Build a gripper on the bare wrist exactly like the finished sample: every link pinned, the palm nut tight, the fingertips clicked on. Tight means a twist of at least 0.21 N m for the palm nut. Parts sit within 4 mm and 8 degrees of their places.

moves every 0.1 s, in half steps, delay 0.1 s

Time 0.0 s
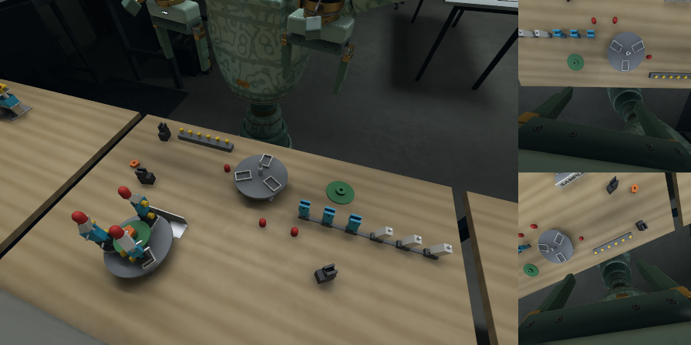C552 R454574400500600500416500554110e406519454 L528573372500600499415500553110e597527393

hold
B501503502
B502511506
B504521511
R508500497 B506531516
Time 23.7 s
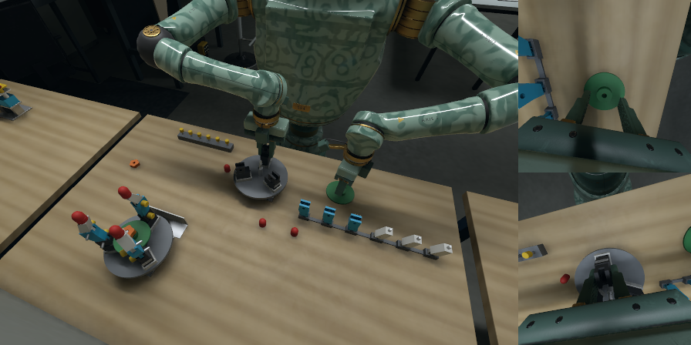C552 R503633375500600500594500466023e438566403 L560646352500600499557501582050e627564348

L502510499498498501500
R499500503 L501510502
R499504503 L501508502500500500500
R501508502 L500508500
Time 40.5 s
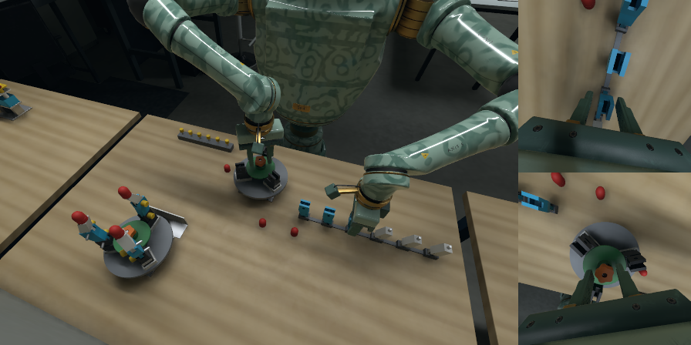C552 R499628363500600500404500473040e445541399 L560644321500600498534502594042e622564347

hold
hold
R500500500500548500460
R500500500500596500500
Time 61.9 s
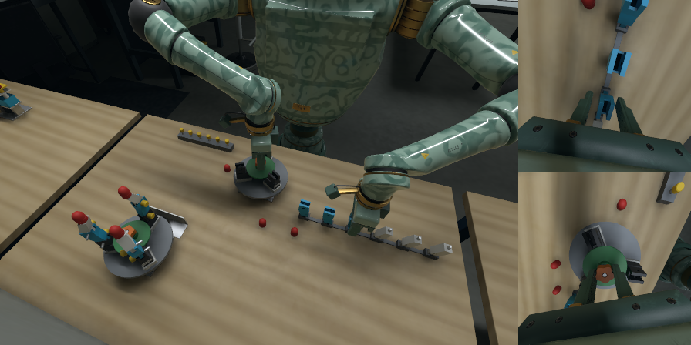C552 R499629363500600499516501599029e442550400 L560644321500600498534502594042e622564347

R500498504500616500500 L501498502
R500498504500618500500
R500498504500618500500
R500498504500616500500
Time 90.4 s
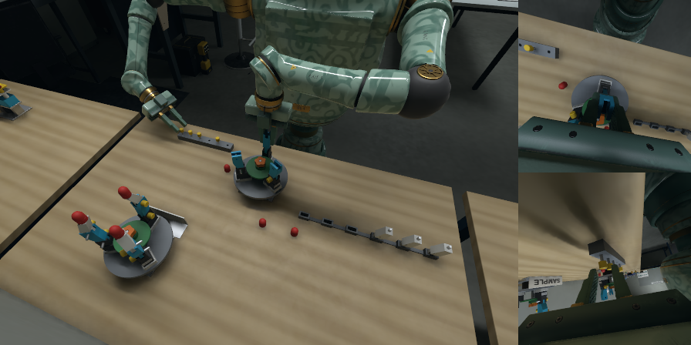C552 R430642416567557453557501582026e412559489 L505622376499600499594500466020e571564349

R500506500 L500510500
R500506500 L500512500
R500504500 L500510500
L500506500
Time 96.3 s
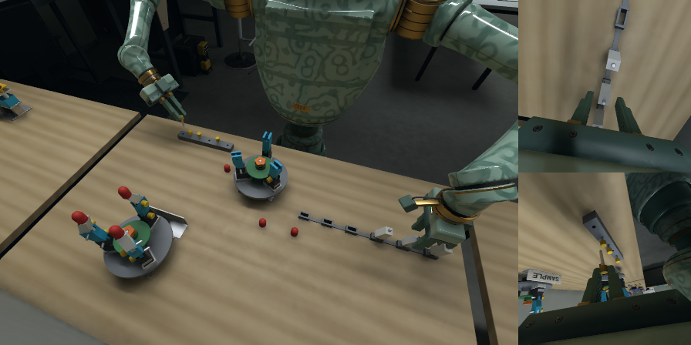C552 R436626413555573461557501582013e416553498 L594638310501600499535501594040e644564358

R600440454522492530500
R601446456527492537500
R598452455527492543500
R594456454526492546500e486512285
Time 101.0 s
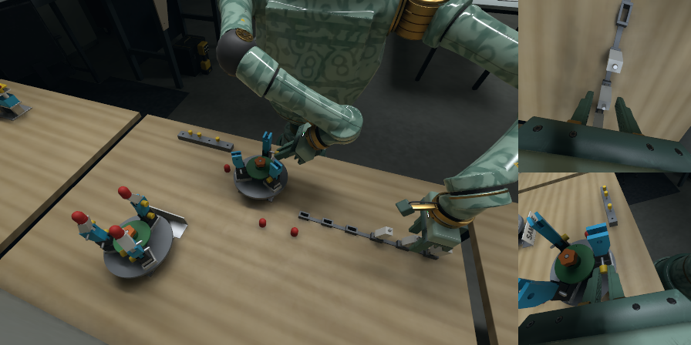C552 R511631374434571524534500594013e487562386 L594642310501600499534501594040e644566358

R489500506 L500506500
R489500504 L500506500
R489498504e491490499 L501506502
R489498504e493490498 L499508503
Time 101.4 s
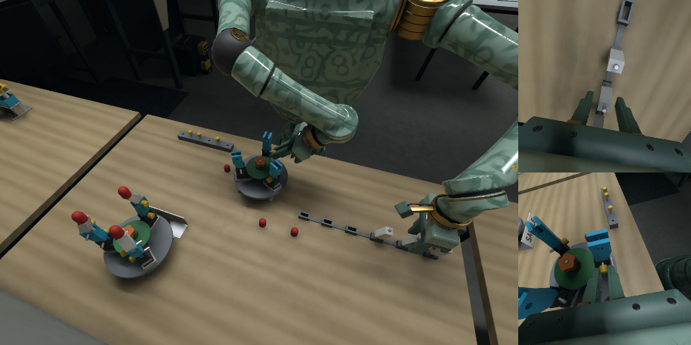C552 R509631375434571524534500594013e485561386 L594643309501600499534501594040e643567357

R491500504 L499508503
R495500504
L500500500
hold
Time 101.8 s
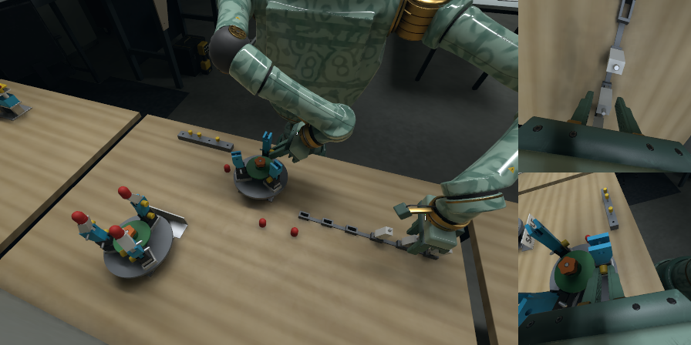C552 R508631375434571524534500594013e484560386 L594645309501600499534501594040e643567357

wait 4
L497498503
hold
L498498501
hold
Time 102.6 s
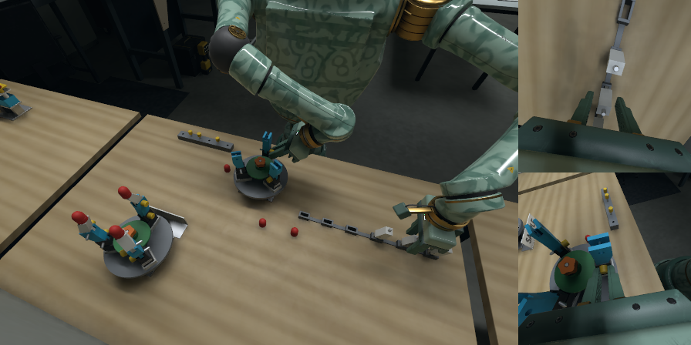C552 R508631375434571524534500594013e484560386 L594645309501600499534501594040e643567357

hold
R499500503500500500500
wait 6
R500500500
R500500500500500500510 L501498502500500500460
R501498502500500500509
hold
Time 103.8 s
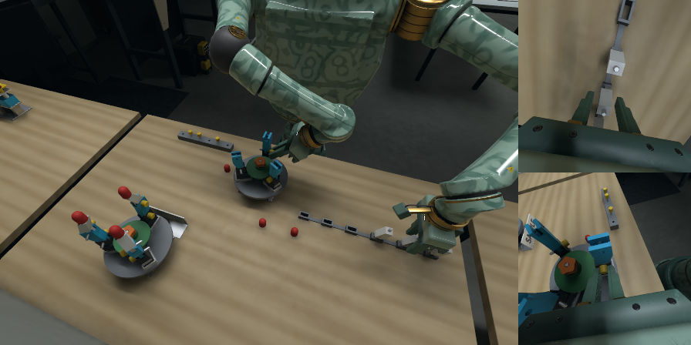C552 R508631375434571524534500594023e484560386 L594645310501600499534501594019e643567357

hold
L498496501
R509492496 L498484501
R521482494 L498466501
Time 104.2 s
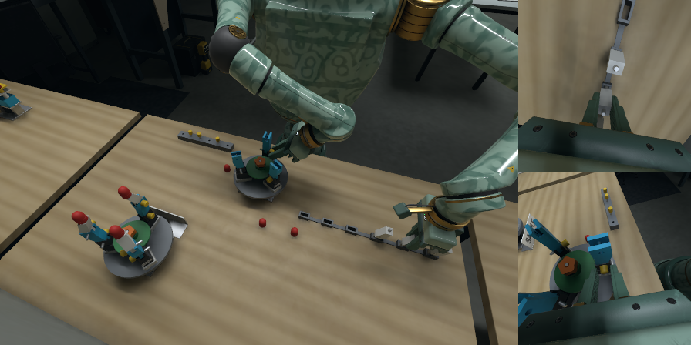C552 R509631374434571524534500594022e485560386 L593643310501600499534501594019e643567357

R534462489499498498500 L491438505
R542440486497496493500 L478412510502498499500
R520416497493486477500 L455402521504494499500
R486404509489474459500 L431404532504492499500
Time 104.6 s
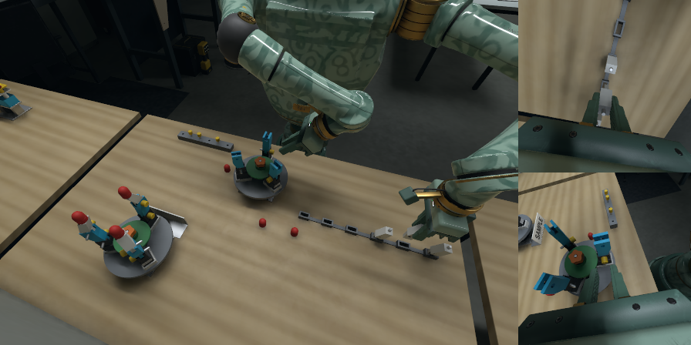C552 R516618372439577519529500596022e486551386 L588627312500600499532501595019e643560357

R449420523488464440500e321472529 L413412541506488498500
R427448538490458427500 L404426545509484496500
R413482548496454420500 L396440548509482496500
R411510553504454419500 L395450550510482498500
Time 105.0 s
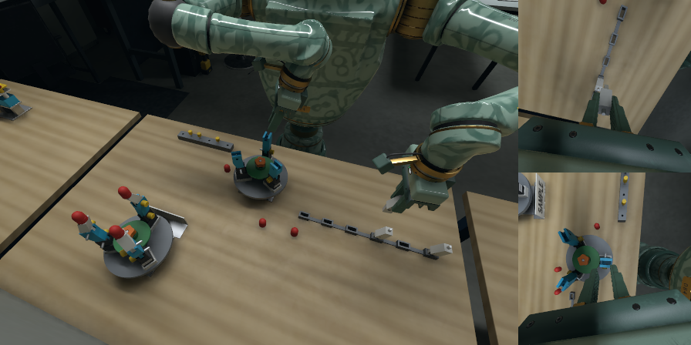C552 R502606379483599500498500600022e442552399 L568610321502600504521496598019e632552350

R410530557513454420500 L393458551511482500500
R412544561519450420500 L387464553511480500500
R413556563527450419500 L382472555510480498500e401462482
R414560562533454423500 L384478554509480501500
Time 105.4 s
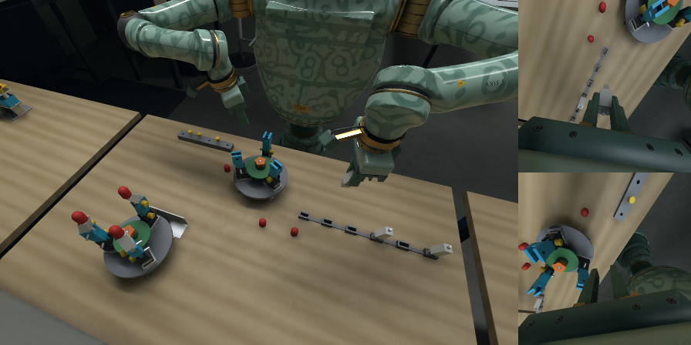C552 R483615392540590518461499592022e414569437 L543602332502599511507488599019e612544345

R419564556533458434500 L383484553509480501500
R424570552532464448500 L381488553509480501500
R437568543523474466500 L379492554510482503500
R454564530514484482500 L380498556508482504500
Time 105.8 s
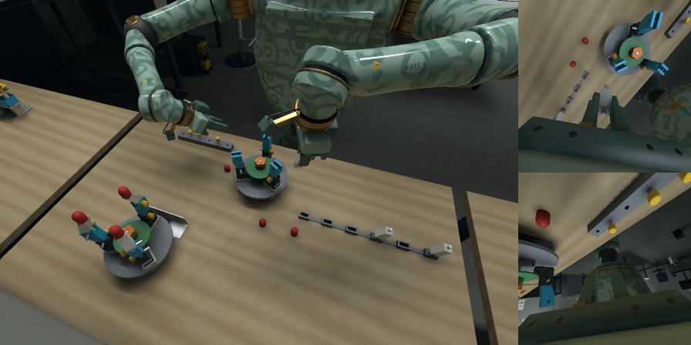C552 R466630403563561548439502579022e413575444 L517600344499598518492482598019e588541345

R475550518507492495500 L384502554506484504500
R492534507 L387506551506488504500
R499518503 L401514544503492503500
L421520534501496502500
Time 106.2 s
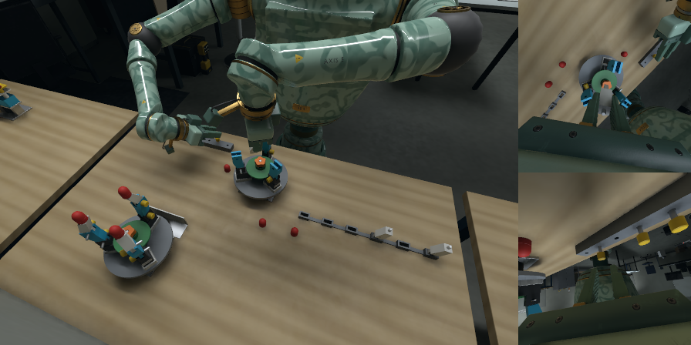C552 R463638405563558552436501577022e414578442 L493601355497597523483477596019e566543351

L453520522
L478522510
L496516500
hold
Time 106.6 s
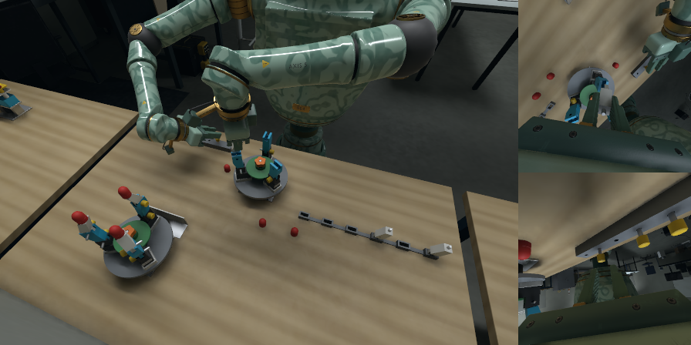C552 R463638405563558552436501577022e414578442 L486606358496597522483477596019e559547354

hold
R501500502 L501500502
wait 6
L502498499
hold
L503500501
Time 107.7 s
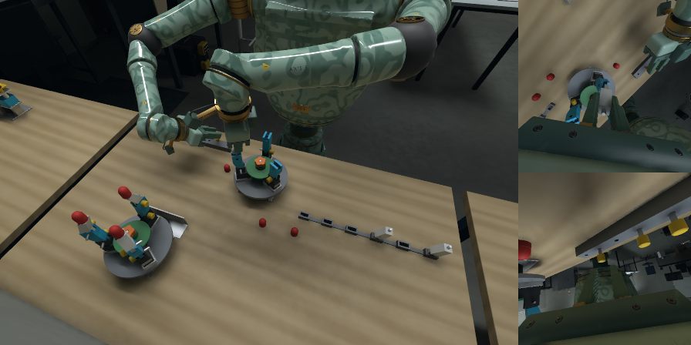C552 R463638406563558552436501577022e414578442 L486606357496597522483477596019e560547354

hold
R500500500500500500504
R500502500 L502502499
R502504499 L502506499
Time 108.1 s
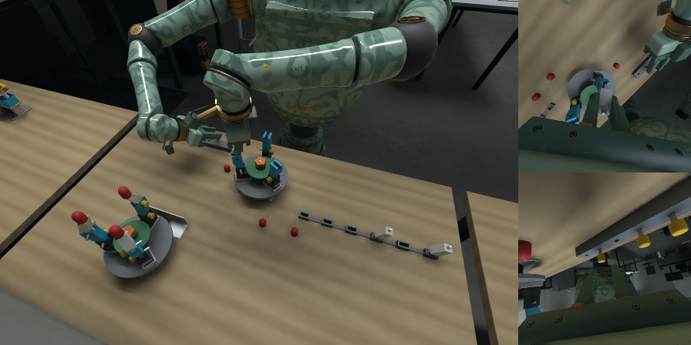C552 R463638405563558552436501577026e415578442 L486606357496597522483477596019e560547354

R503504501 L501506497497498499500
R501504502 L502502495491498499500
R500506500502500499500 L501500497487500499500
R502506499 L499500503482500498500
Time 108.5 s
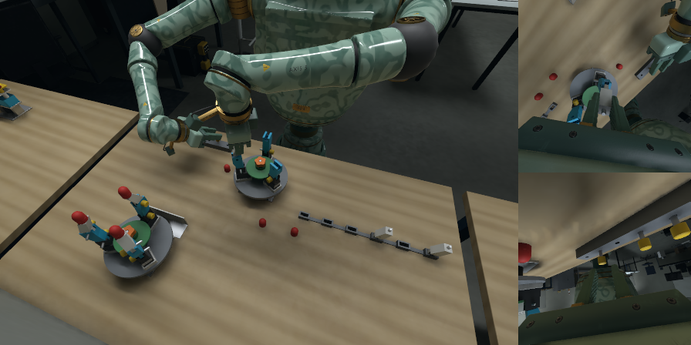C552 R463640405563558552436500577026e415579441 L486607357496598517482483597019e560546354

R502504499 L500502504482500496500
R500504500 L500504506484500497500
L500504506487500499500
R501502502 L500504506489500498500
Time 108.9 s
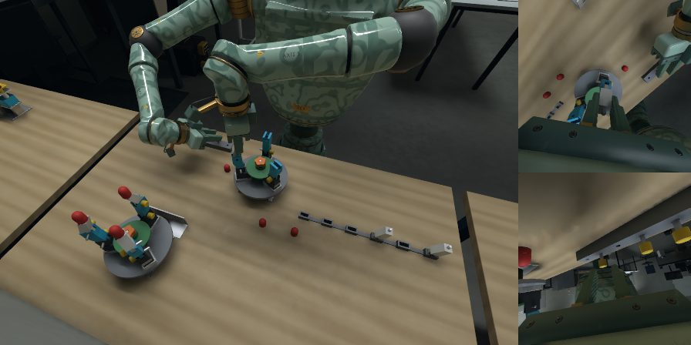C552 R463641405563557552436500577026e415579441 L486608358498600505482495598019e558543355

R501504502 L500506506490500497500
R501504502 L500508506493500498500
R502504499 L500510504496500500500
R502504499 L501510502
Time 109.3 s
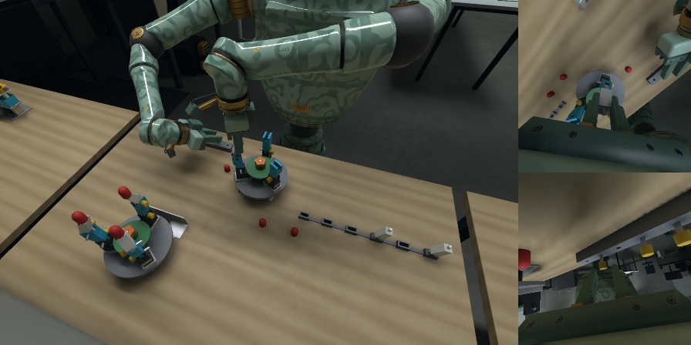C552 R463642405563557552436500577026e415580441 L486610359499600499482501598019e557543356

R500506500 L501510502
R500506500 L501510502
R501504502 L500510500
hold
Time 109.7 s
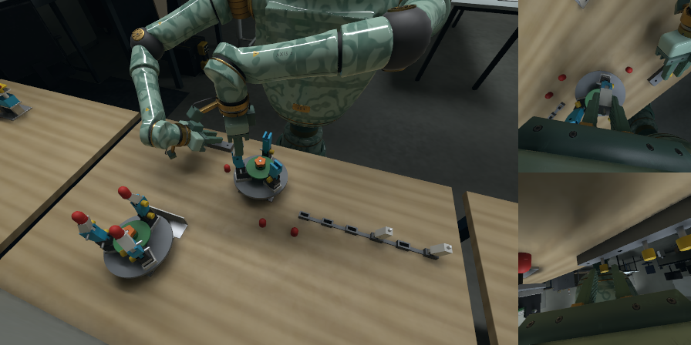C552 R463643405563557552436500577026e416580440 L486612359500600499482501598019e557544356

L501500502
hold
hold
R500498500500500500475 L500500500500500500521
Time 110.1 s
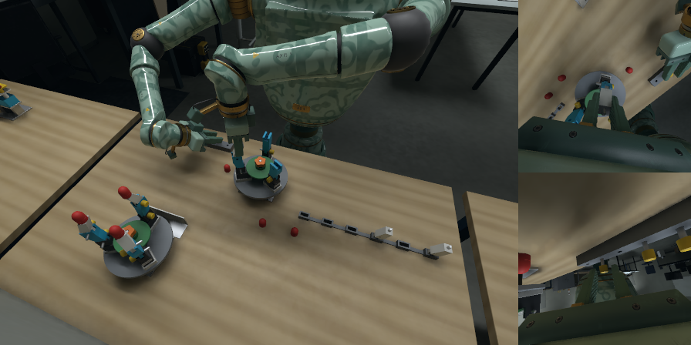C552 R463643405563557552436500577026e416580441 L486613359499600499482501598019e557544356

hold
R500500500
hold
R501494502 L503494501
R501480502 L503482501
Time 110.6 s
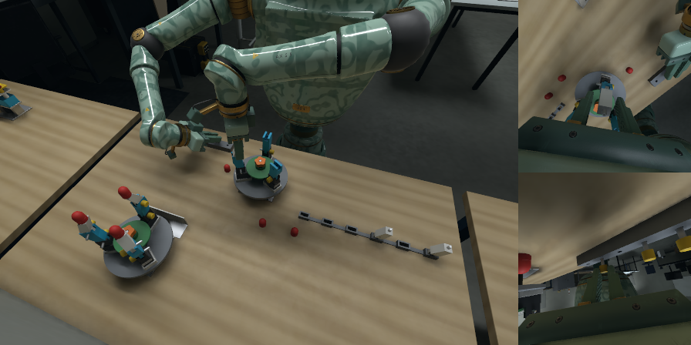C552 R463643405563557552436500577013e416580441 L486613359500600499482501598040e557544356

R502462499498500501500 L504466499
R502438499497498503500 L517452494e516460498
R504428494488492509500 L537452484500502500500e536462487
R513440482469478525500 L573470466500506500500e569476468
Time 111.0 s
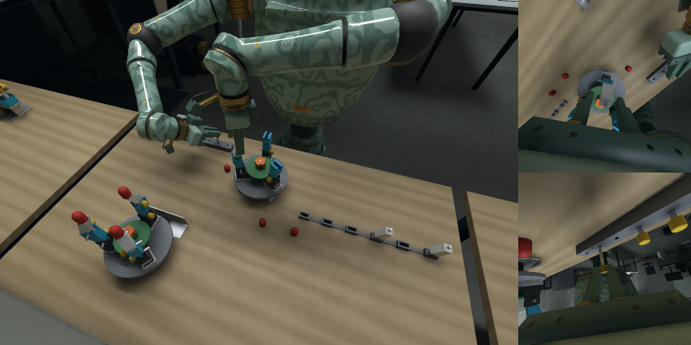C552 R463633405561560551435501576013e413574443 L488605358499600499482501598040e561537355

R522460468449466541500 L599494452500510500500
R527470458430458546500 L616508444500516500500
R527476453419454539500 L618518445499520498500
R529478451413450531500 L615522448499522498500
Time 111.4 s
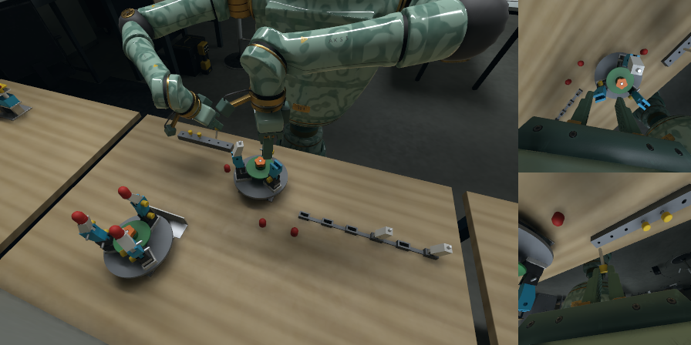C552 R468625397527592530416507554013e412566441 L510604347499600498492501600040e585538346

R532478448412448520500 L614528446501522497500
R536480444412448510500 L616532446501524497500
R541484444418450503500 L614534446499524498500
R539490445431458498500 L614536446499524498500
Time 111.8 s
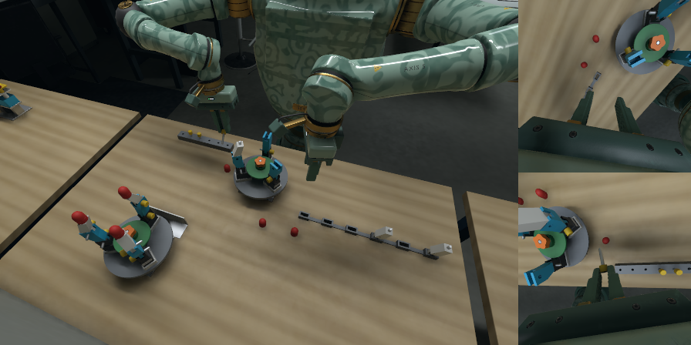C552 R475620385513595472402516509013e411566446 L535610335499600499509501600040e609545344

R532496449449468496500 L613540447499524498500
R521500460471482496500 L610544446500522500500
R508502471489492498500 L610548446500520500500
R501504487 L605552450499516498500
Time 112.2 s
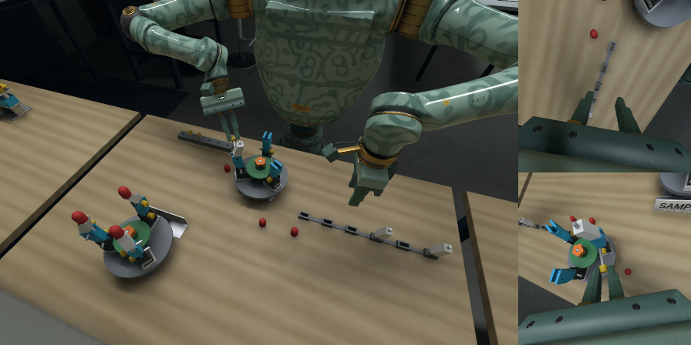C552 R481619375523581446403516483013e411570448 L560619324499600499526501596040e629554349

L591558459499512498500
L566562471
L540560481
L514544492
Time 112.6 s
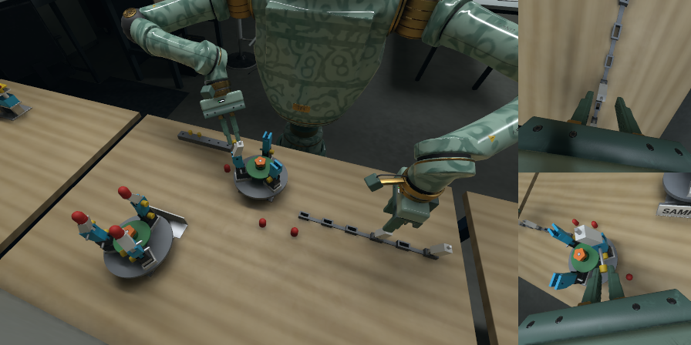C552 R481619374523581446403516482013e411570447 L576631316500600499534501594040e637560352

L504528499
L500510500498502501500
L499502503
hold
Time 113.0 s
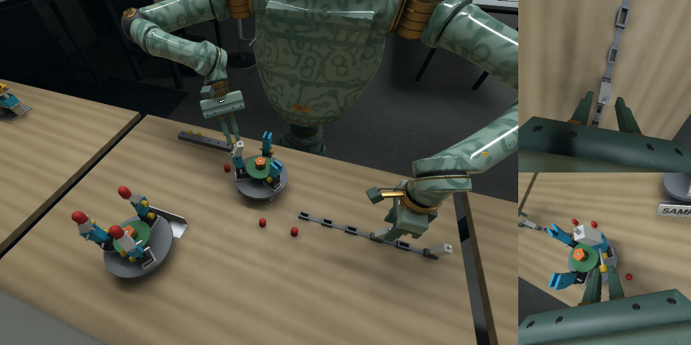C552 R481619374523581447403516482013e411570447 L579638315500600499534501594040e637563353

hold
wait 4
R502498499 L497500499
R502498495 L497504499
R501500491 L500506500
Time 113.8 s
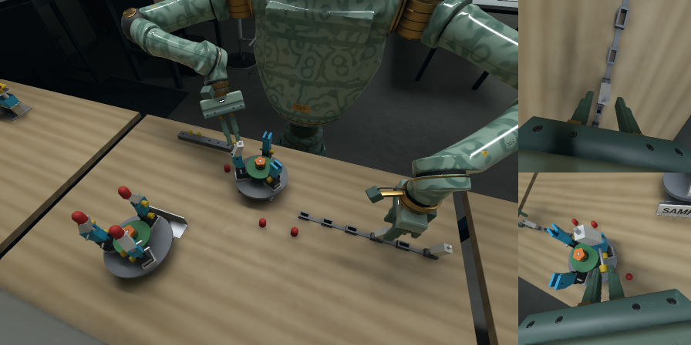C552 R481619374523581447403516482013e411570447 L578638315500600499534501594040e636563353

R503500490 L501506502
R503498490 L501506502
R502498489 L501508502
R502500489 L500508500
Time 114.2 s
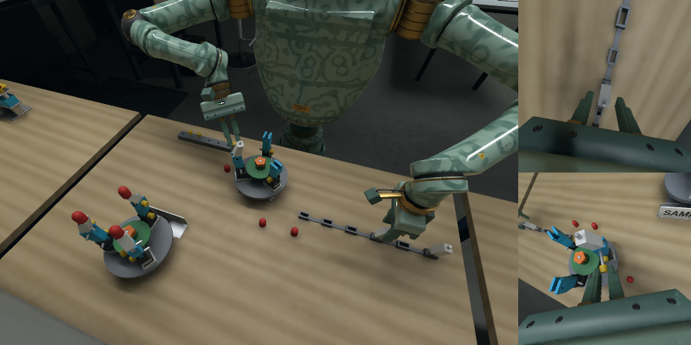C552 R482619372523581447403516482013e412571445 L578639315500600499534501594040e636564353

R503500490 L500506500
R503498490 L500506500
R503498490 L501506502e494496496
R502498489 L501506502
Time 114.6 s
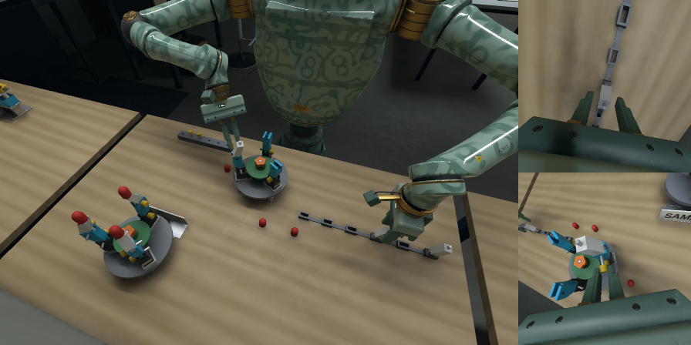C552 R482619369523581447403516482013e413571442 L578641315500600499534501594040e636564352

R500498489 L500506500
R501500491 L500508500
R503500490 L501508502
R503498490 L501506502
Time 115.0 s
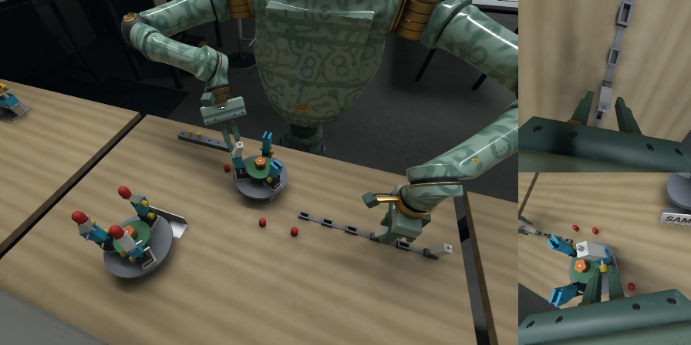C552 R482619367523581447403516483013e413571440 L578643315500600499534501594040e635565352

R503498490 L500506500
R503500490 L500506500
R502500493 L501504502
R500498496
